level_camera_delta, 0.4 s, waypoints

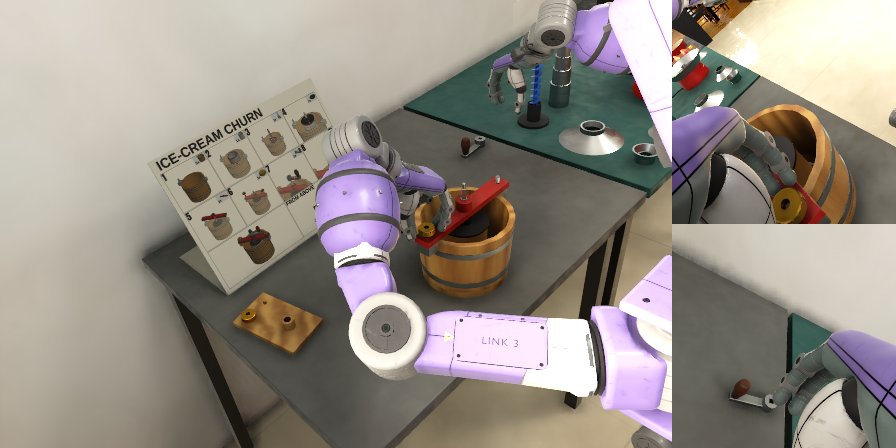R 288 596 1130, 0 100 0, -42 0 91, 47, tips 15 16 124, 24 77 125, 7 78 125, -10 40 66. L 64 611 756, 0 100 0, -91 0 -42, 39, tips 15 -20 125, 24 -73 125, 6 -74 126, -10 -40 66. Base. Camera 1557, -9 61 79, 99 14 0

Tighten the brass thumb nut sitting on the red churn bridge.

R500500500500500500501t500500500i500500500m500500500r500500500 L500501500500465500501t500500500i500500500m500500500r500500500 B500500500
